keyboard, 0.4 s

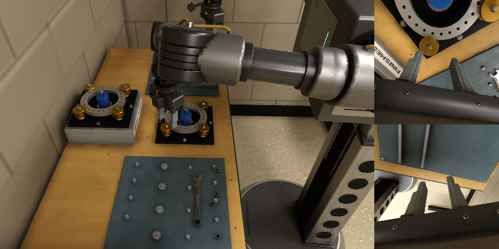R 97 568 1132, 0 100 -1, -41 0 91, 36. L -62 641 710, -1 100 0, 69 0 -73, 49. Base. Camera 727, 0 68 73, 100 0 0

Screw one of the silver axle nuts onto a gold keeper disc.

L> d15 f2 s40 q10 z3
